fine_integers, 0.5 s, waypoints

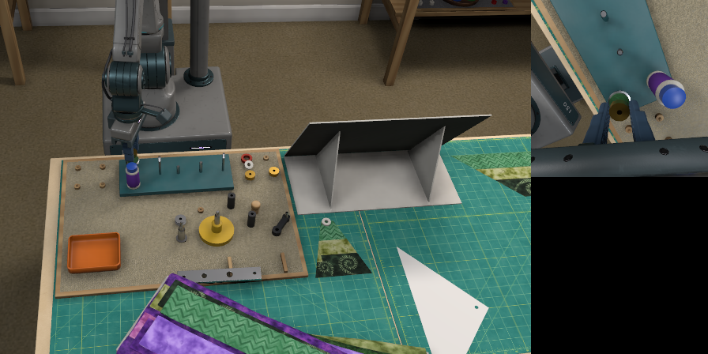R 339 -51 79, 0 0 -100, 94 -35 0, 25. Base. Camera 1443 -17 1223, -65 18 -74, 16 98 9
33906,-5147,7905,25828,17881,-66,2472,0,0,0

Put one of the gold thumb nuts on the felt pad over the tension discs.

33896,-5155,7152,25827,17875,-56,1585,-5,2,-3
